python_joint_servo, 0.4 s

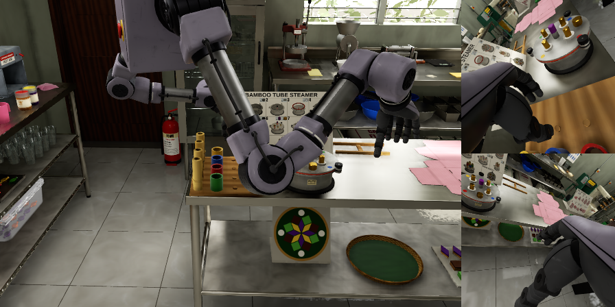R joints 11 30 122 48 -92 -12, 481 -310 413, 0 0 -100, 82 57 0, 96, tips 15 -12 123, 26 105 124, 5 106 125, -16 106 122, -40 102 103. L joints -28 25 111 14 -45 11, 334 378 178, 0 1 -100, -100 2 0, 50, tips 15 -14 124, 23 -79 126, 5 -79 126, -11 -40 67, -27 -38 60. Torso joints 706. Base. Camera -158 -1032 806, 29 86 -43, 95 -32 0
right.servo_j([0.200, 0.529, 2.132, 0.838, -1.608, -0.201])
right.gripper.move(0.096)
right.move_thumb(0.015, -0.012, 0.123)
right.move_index(0.026, 0.105, 0.124)
right.move_middle(0.005, 0.106, 0.125)
right.move_ring(-0.016, 0.106, 0.122)
right.move_little(-0.040, 0.102, 0.103)
left.servo_j([-0.488, 0.430, 1.943, 0.253, -0.790, 0.193])
left.gripper.move(0.050)
left.move_thumb(0.015, -0.014, 0.124)
left.move_index(0.023, -0.079, 0.126)
left.move_middle(0.005, -0.079, 0.126)
left.move_ring(-0.011, -0.040, 0.067)
left.move_little(-0.027, -0.038, 0.060)
torso.move(0.706)
base.move(0.000, 0.000, 0.000)

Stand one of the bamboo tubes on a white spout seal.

right.servo_j([0.200, 0.528, 2.132, 0.837, -1.608, -0.202])
left.servo_j([-0.547, 0.587, 1.966, 0.589, -0.725, -0.149])
left.move_thumb(0.015, -0.015, 0.124)
left.move_index(0.024, -0.079, 0.126)
left.move_middle(0.005, -0.080, 0.125)
left.move_ring(-0.011, -0.040, 0.066)
